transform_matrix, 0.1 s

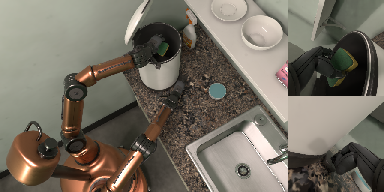R 699 221 23, 46 34 -82, 71 41 57, 0, tips 18 37 68, 14 40 105, 5 36 62, -9 34 56. L 628 336 338, 27 28 -92, -82 -44 -37, 49, tips 13 -6 105, 17 -69 105, 3 -68 105, -11 -65 102. Camera 327 -276 1354, 10 37 -92, 88 -47 -10
right matrix: -0.529 0.713 0.460 0.699 0.847 0.411 0.337 0.221 0.051 0.569 -0.821 0.023; gripper: 0.000; thumb: 0.018 0.037 0.068; index: 0.014 0.040 0.105; middle: 0.005 0.036 0.062; ring: -0.009 0.034 0.056
left matrix: 0.509 -0.817 0.271 0.628 -0.854 -0.439 0.279 0.336 -0.109 -0.374 -0.921 0.338; gripper: 0.049; thumb: 0.013 -0.006 0.105; index: 0.017 -0.069 0.105; middle: 0.003 -0.068 0.105; ring: -0.011 -0.065 0.102

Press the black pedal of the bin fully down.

right matrix: -0.530 0.721 0.446 0.699 0.847 0.420 0.327 0.220 0.049 0.551 -0.833 0.009; index: 0.015 0.036 0.103; middle: 0.005 0.036 0.063; ring: -0.009 0.033 0.056
left matrix: 0.509 -0.818 0.269 0.632 -0.854 -0.439 0.279 0.337 -0.110 -0.372 -0.922 0.335; gripper: 0.034; thumb: 0.012 -0.013 0.105; index: 0.017 -0.067 0.105; middle: 0.003 -0.066 0.104; ring: -0.011 -0.063 0.103
